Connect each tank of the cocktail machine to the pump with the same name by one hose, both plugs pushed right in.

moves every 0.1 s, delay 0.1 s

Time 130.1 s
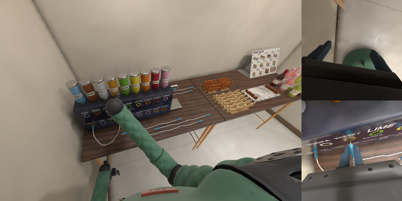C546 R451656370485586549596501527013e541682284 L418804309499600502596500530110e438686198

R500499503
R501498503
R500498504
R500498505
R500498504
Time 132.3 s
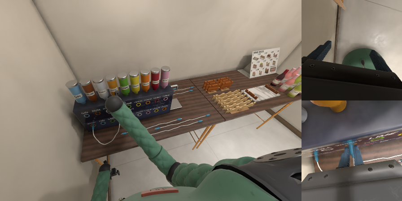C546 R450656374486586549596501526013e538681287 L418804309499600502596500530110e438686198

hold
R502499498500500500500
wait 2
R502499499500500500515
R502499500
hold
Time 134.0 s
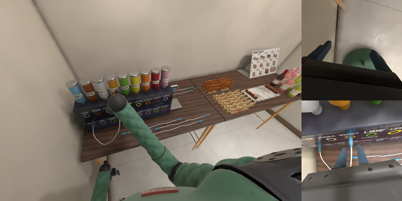C546 R455647366478585547592501540028e543682287 L418804309499600502596500530110e439686198

R521502495500483500500
R520503496501484501500
R518503497501484501500
R516502497501484501500
R512503497501484501500
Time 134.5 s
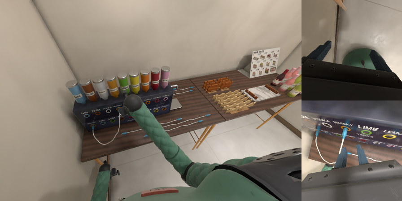C546 R465648365464585539575501566028e561683288 L418804309499600502596500530110e438686198

R508504497500483501500
R505506497500483502500
R504507497501484502500
R503509496501484502500
R503511496501484502500
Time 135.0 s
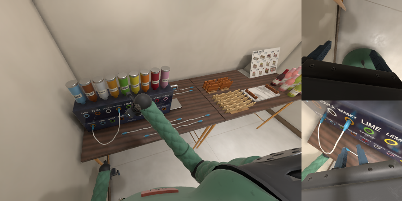C546 R470652364452583528552501586028e574682290 L418804309499600502596500530110e438686198

R503513496500484503500
R503514496500484503500
R503516496501484503500
R502517496501484502500
R502519496501483502500
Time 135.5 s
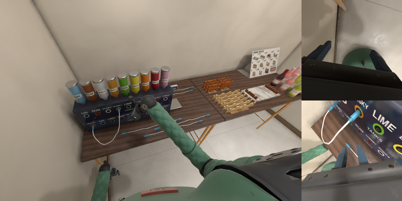C546 R472660364442580513524502597028e586679291 L417804309499600502596500530110e438686198

R501520497501483502500
R501522497500485502500e510496504
R499523497500486502500
R494528495500487501500
R488532494500489500500
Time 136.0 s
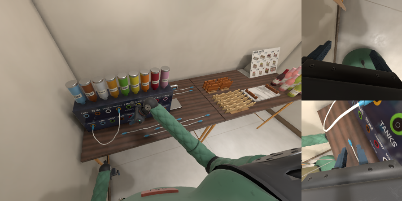C546 R472672363438578496495501600028e594677293 L417804308499600502596500530110e438686198

R481537491500490500500e488503500
R477538490500491500500
R480532491500492500500
R487522494501495500500
R494511497501498500500
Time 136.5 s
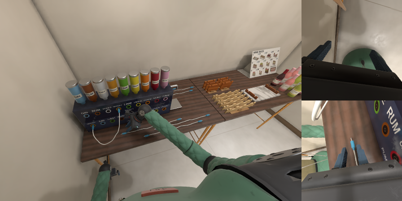C546 R463691360440578484476502597028e590678294 L417804308499600502596500530110e438686198

R499503498500499500500
hold
hold
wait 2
R499498499
hold
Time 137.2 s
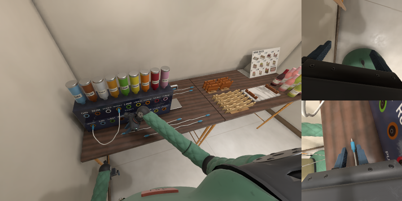C546 R461694360440578483474501597028e589678294 L417804308499600502596500530110e438686198

hold
hold
R499499499
R497500499
R496502499
R495502498500501500500
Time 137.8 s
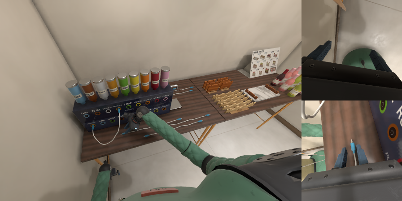C546 R460694360440578483474501597028e588678294 L417804308499600502596500530110e438686198

R495502498
R495502498
R496503499
R496503499
R496503499500501500503
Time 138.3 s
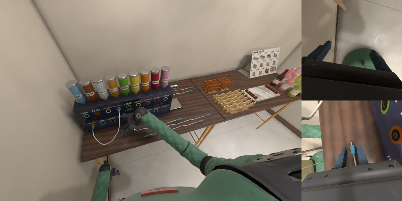C546 R458697360440578483475501597028e586679294 L417804308499600502596500530110e438686198

R497504498
R498504498
R499504499500500500496
R500504500e496502498
R500505500
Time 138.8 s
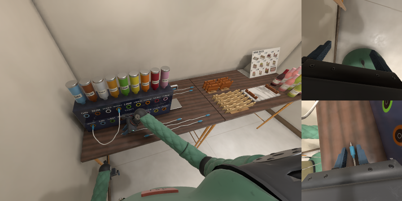C546 R456699359440578484476501597027e585679293 L418804308499600502596500530110e438686198

R501505499
R501505499
R501505499
R500504499
R500502499
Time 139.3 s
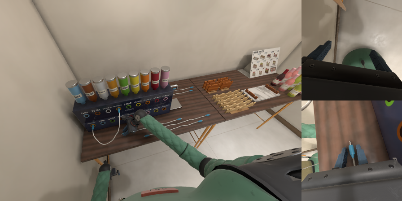C546 R457702359440578484476502597027e585680292 L417804308499600502596500530110e438686198

hold
R500499499
hold
R500499499501500500473
hold
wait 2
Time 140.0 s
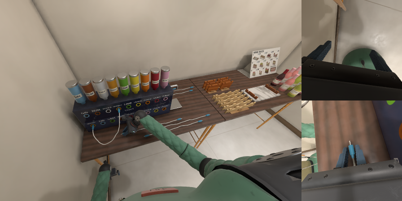C546 R456703359440578484476501597013e585680291 L417804308499600502596500530110e438686198

hold
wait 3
R508489501500502500500
R516478503500504500500
R518469503500505500500
R516463502500506500500e507498499
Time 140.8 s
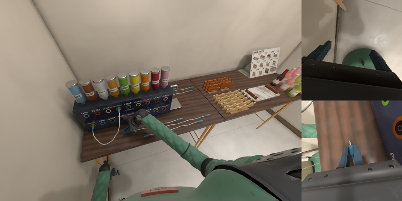C546 R460699360439578486478501598012e588679291 L418804308499600502596500530110e438686198

R510460499500511500500
R504459497500515500500
R501461496500516500500
R500462497500516500500
R501465497500517500500e484507489
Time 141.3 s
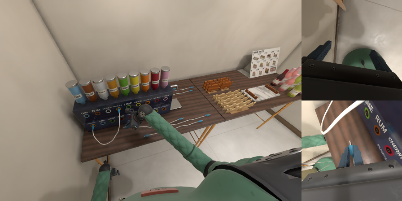C546 R464679359438578499500501600012e589680288 L417804309499600502596500530110e438686198

R502469497500517500500
R500476498500516500500
R496480499500516500500
R491482498500517500500
R488483497500517500500
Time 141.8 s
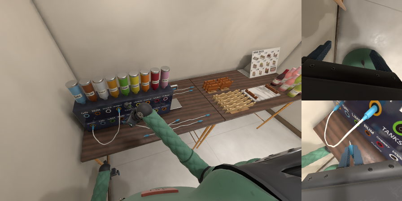C546 R464664357440578518530501595012e580683282 L417804309499600502596500530110e438686198

R484484496501517500500
R481486494501517500500e461505486
R479487494500517500500
R478489494500517500500
R478494495500517500500
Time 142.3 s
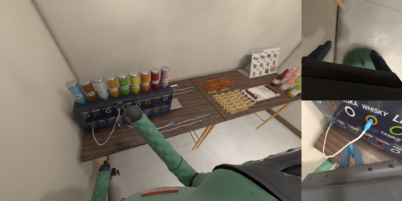C546 R454657354449578535558501581012e562686274 L418804309499600502596500530110e438686198

R477498495500517500500
R475502495501517500500
R472505496501517500500
R469509498500516500500e465496491
R468512500500516500500e476495510
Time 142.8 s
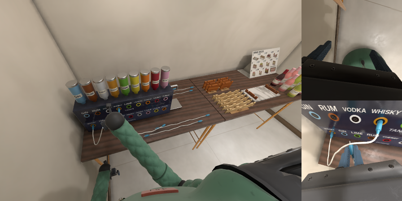C546 R440657352463578550581501559012e542686266 L418804309499600502596500530110e438686198

R471515501500516500500e489495526
R476518503500515500500e493494530
R479525506500512500500e493495522
R481532508500509501500e494497514
R486539508500507501500
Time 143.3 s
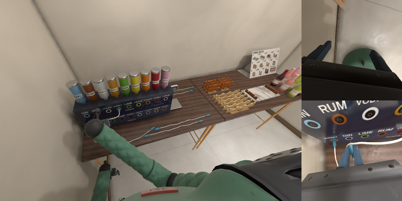C546 R424667353479578558594500534012e535683274 L418804309499600502596500530110e439686198

R491539508500505500500
R495532506e501500500
R497522505
R499511503
hold
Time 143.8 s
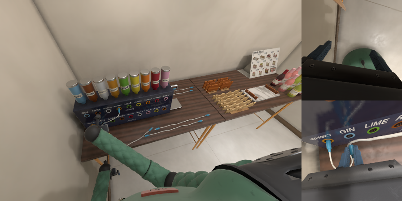C546 R418685358483578560596500526012e534683275 L418804309499600502596500530110e439686198

hold
hold
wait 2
R502498500
hold
hold
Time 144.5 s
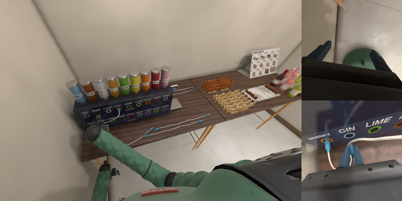C546 R418686358483578560596501527012e534683275 L418804309499600502596500530110e439686198

hold
R501498500
R501498501500500501500
R501498503
R500498504
R500498505
R500499504
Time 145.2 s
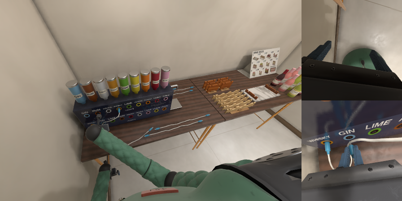C546 R418686359482578560596501527012e534683276 L418804309499600502596500530110e439686198

R500499503
R500499503
R500498504
R500498503
R500498503
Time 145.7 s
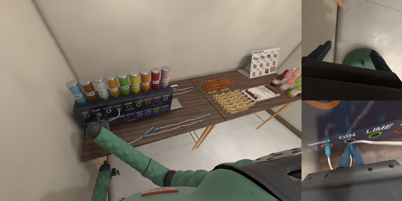C546 R417686362483578560596501527012e533683277 L418804309499600502596500530110e439686198

R499498503
R500498504
R500498504
R500498504
R500498504
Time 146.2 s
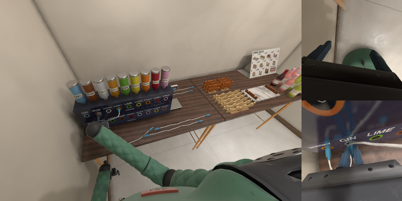C546 R417686364483579559596501527012e532682278 L418804309499600502596500530110e439686198

R499498504
R499498505
R499498505
R499498506
R499498506
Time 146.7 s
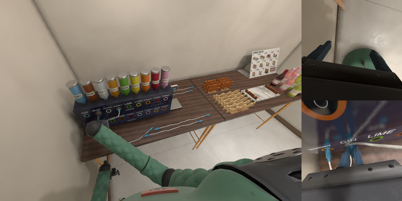C545 R416686365483579559596501526012e531682279 L418804309499600502596500530110e438686198

R499498506
R498499507502500501500
R501499500501500500500
hold
hold
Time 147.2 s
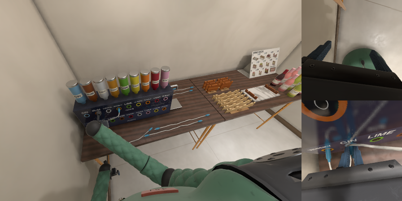C545 R416686365483579559596501527012e531682280 L418804309499600502596500530110e438686199

hold
hold
hold
R501499499501500501500
R501499498
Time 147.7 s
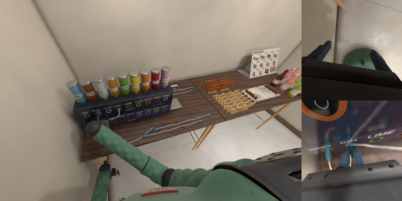C546 R416686365483579559596501527012e531682279 L418804309499600502596500530110e438686198

hold
hold
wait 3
R501498499500500500514
R501498500500500500512
hold
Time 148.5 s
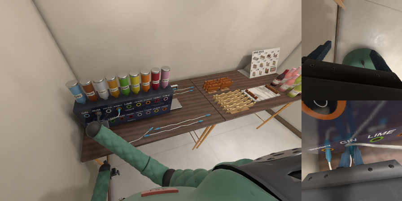C546 R416686364482578560596501526012e532682278 L418804309499600502596500530110e439686198

hold
hold
hold
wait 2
R501492494
R503484487e504500506
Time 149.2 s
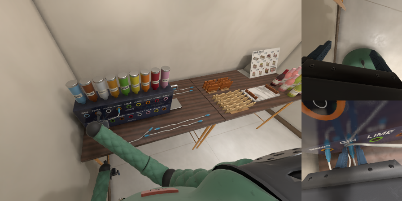C546 R417686365483578560596501526023e532682279 L418804309499600502596500530110e438686198

R507476481
R510472478e503501499
R510468476499502500500
R510467478498504500500e495498503
R511468479497505499500e496496512
